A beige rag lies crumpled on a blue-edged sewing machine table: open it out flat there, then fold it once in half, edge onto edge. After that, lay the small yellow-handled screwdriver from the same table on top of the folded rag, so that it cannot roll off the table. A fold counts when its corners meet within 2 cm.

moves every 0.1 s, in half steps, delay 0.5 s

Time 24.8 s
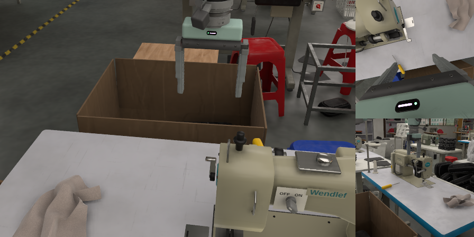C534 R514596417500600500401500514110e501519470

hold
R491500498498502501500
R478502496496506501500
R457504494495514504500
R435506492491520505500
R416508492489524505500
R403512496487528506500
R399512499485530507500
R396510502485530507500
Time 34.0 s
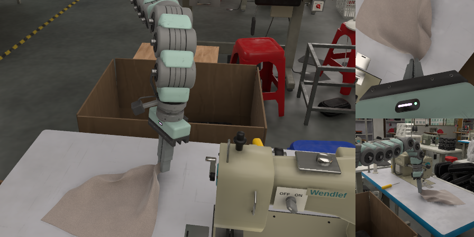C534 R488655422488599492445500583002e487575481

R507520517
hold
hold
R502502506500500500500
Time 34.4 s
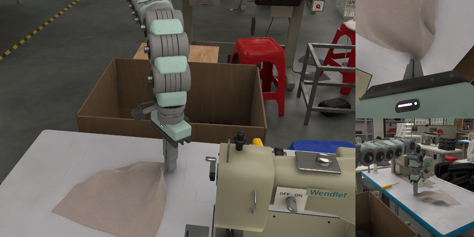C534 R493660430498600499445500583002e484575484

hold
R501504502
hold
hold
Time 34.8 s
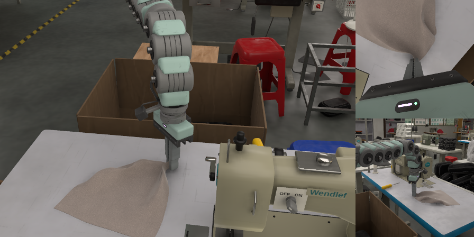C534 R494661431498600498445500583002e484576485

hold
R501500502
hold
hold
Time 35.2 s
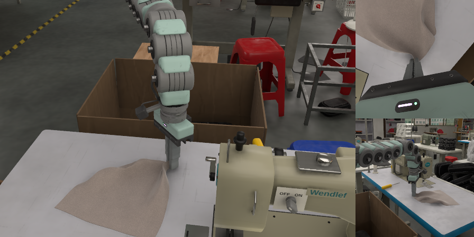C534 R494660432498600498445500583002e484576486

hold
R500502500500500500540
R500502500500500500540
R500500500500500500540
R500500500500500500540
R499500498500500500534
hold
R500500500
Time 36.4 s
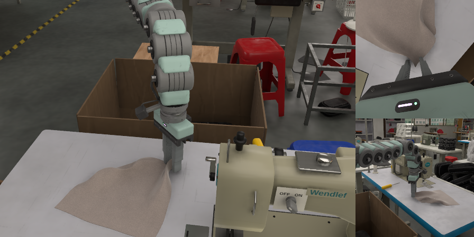C534 R494660432498600498445500583034e484576486

R498484501503500497540
R488462495501496498540
R479444492500488500540
R473444487498478501540
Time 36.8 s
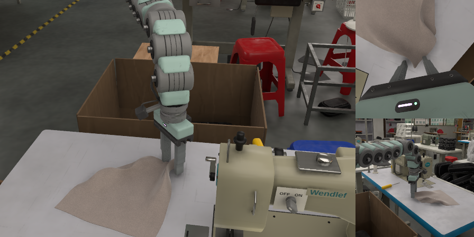C534 R494660432498600498445500583050e484576486

R475454487496468501540
R469464488497464503540
R467466487497464503535
R468466484496462501500
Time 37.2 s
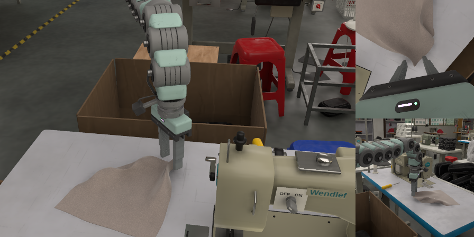C534 R492655431500600500443500582052e483574485

R469466486494462502500
R467466487494464502500
R467466487496464501500
R466466485496464501500
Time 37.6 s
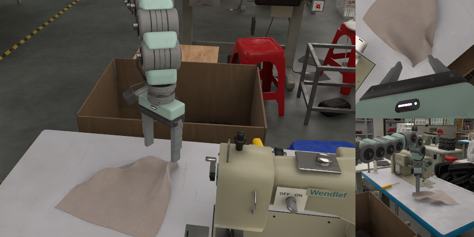C534 R486645429499600497426501567088e479567485

R466468485496462501500
R469468486494462502500
R469466486494464502500
R469468488496466501500
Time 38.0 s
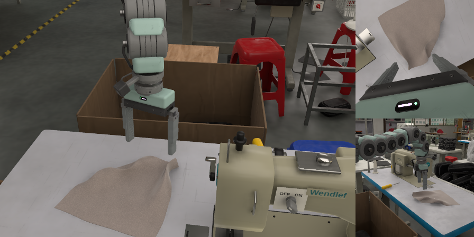C534 R480638426499600493410502544110e473562485

R471470488496468501500
R479478492498476501500
R488488495500484500500
R495494497
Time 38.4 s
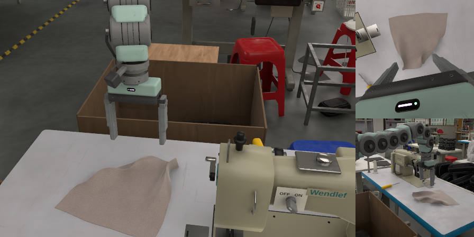C534 R473631423501599489402503517110e468557485

hold
hold
hold
hold
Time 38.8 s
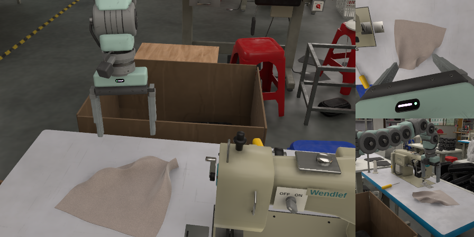C534 R467625420503599487400502496110e463553485

R502512491498496501460
R505524482494490500500
R509542468489484499500
R510558457485478498500
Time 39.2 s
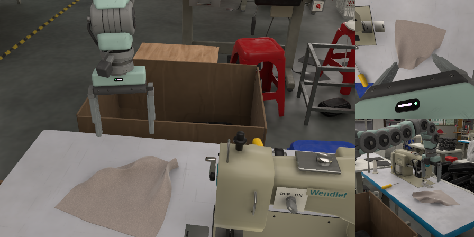C534 R467625420503599487400502495110e463552484

R514572450480474498500
R515578445479472498500
R516576441479470498500
R514570442479472498500
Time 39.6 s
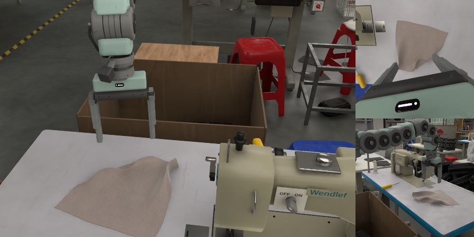C534 R467627418503599486400502491110e463553484

R510564457483480499500
R505554474488488502500
R500540485492494502500
R500532492496498501500
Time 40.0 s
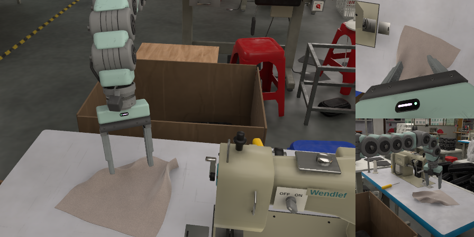C534 R470642409509597476404503473079e464563481

R499520498
R500508500
hold
hold
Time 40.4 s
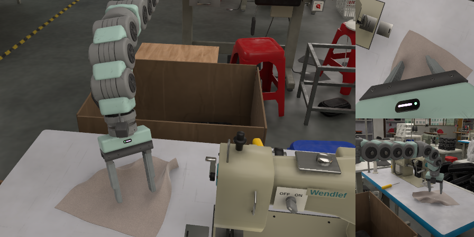C534 R473656399515594468409500458070e465574477

hold
R500504500
R500508500
R500510500
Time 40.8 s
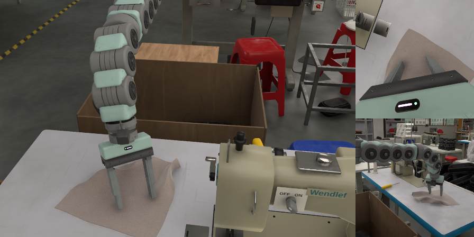C534 R473659399515593467410499457070e466576476

R500510500
R501512502
hold
hold
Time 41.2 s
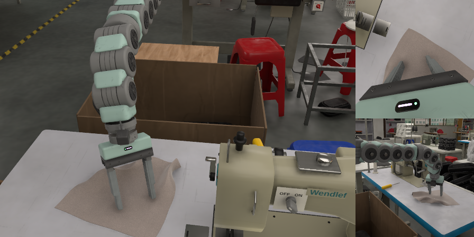C534 R473660399515593467410499457070e466577477

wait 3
R496512507502502501500
R491512511502506501500
R482512518505512503500
R474512525509518502500
R471512528509520502500
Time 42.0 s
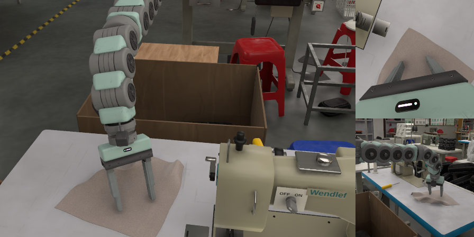C534 R473660398515593467409500458070e466577476

R471514528509520502500
R467512531511522501500
R469512530513522500500
R471512529513522500500
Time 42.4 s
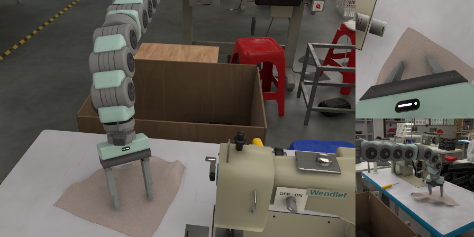C534 R471660399513594468408500462070e465576477

R471512529510522499500
R470512532510522499500
R469512530512522498500
R475512528512520498500
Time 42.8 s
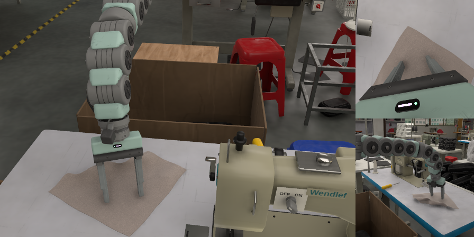C534 R464660404507596472402500478070e463571477

R473512529511520501500
R471512529511520501500
R475512526510520499500
R479512521508516500500
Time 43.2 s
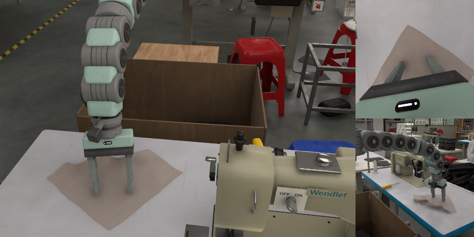C534 R457661409502597477400500493070e462566476

R486512517504510501500
R493512512
R497512509502502501500
hold
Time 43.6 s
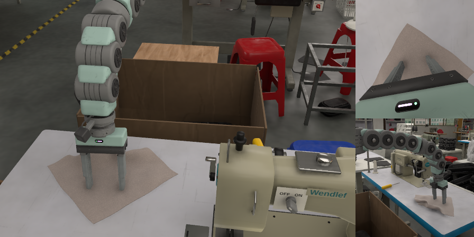C534 R452661413499599484400500508070e462564475

hold
B499500500
B492500500
B479500500
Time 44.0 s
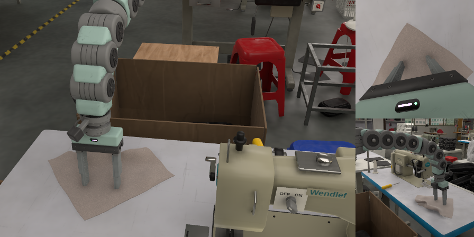C534 R449661415498599486401500514070e461564475

B465500500
B453500500
B445500501
B443500501
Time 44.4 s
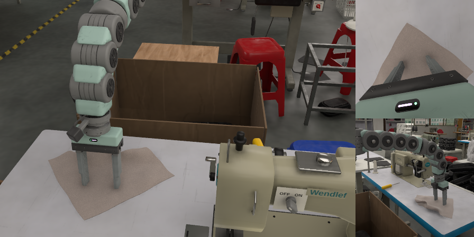C534 R449661415498599486401500514070e461565475

B445500500
B451500500
B460500500
B473500500
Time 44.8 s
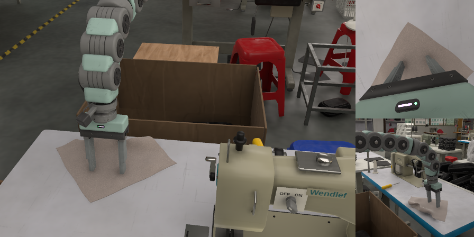C534 R452661431498599486401500514070e463565488

B488500500
hold
hold
hold
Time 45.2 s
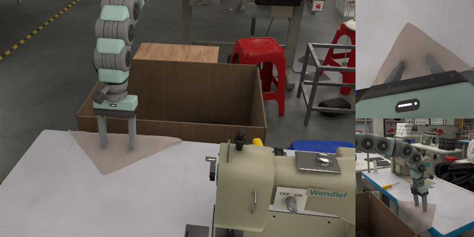C534 R455661455498599486401500514070e466565512

hold
hold
R501502502500500500500
hold
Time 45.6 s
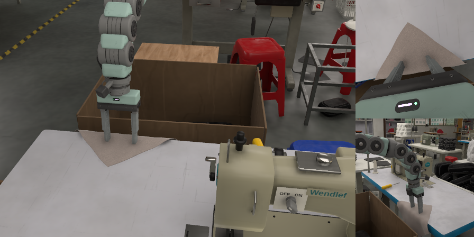C534 R456661460498599487401500514070e467564520

R500504500
R500506500
R500508500
R501510502
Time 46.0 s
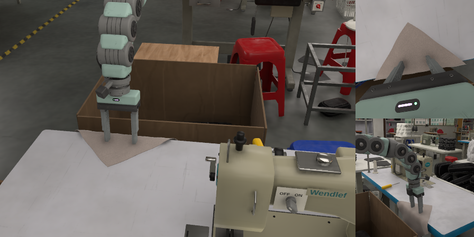C534 R456661460498599487401500514070e467565519

R501510502
hold
hold
hold
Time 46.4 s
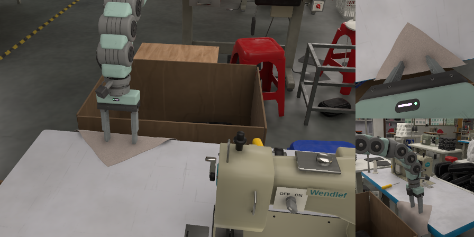C534 R456661460498599487401500514070e467565520

B501500500
B502500500
B503500500
B505500500
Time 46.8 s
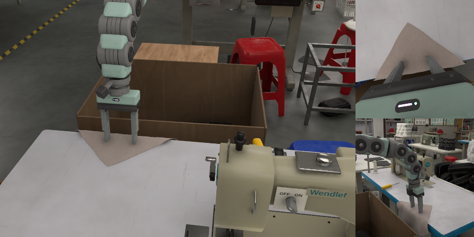C534 R456661460498599487401500514070e467565520

B506500500
B507500500
B508500500
B509500500
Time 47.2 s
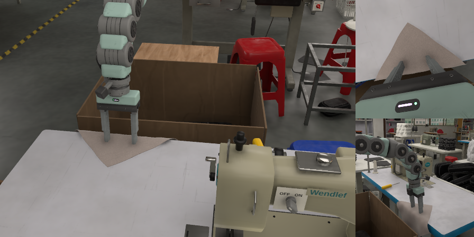C534 R456661460498599487401500514070e467565519

B510500500
B511500500
B513500500
B514500500
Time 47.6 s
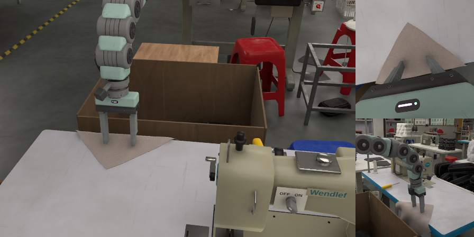C534 R455661457498599487401500514070e467565517

B514500500
B514500500
B515500500
B516500500
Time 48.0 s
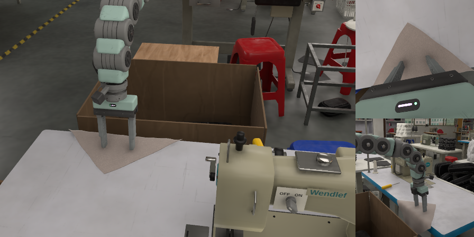C534 R455661453498599487401500514070e466565512

B516500500
B516500500
B516500500
B516500500
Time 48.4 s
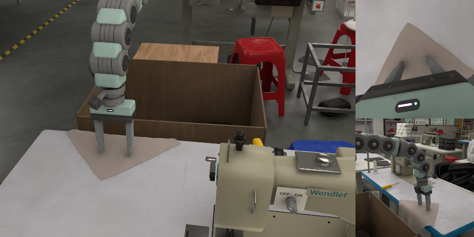C534 R454661446498599487401500514070e465565506

B516500500
B516500500
B516500500
B516500500
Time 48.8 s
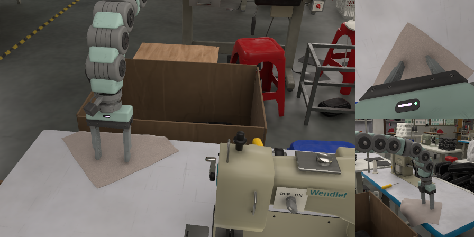C534 R453661439498599487401500514070e464565499

B516500500
B515500500
B514500500
B513500500
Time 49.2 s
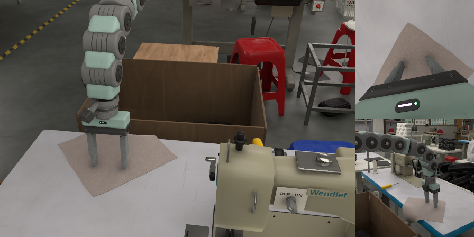C534 R452661432498599487401500514070e463565492

B512500500
B511500500
B510500500
B509500500
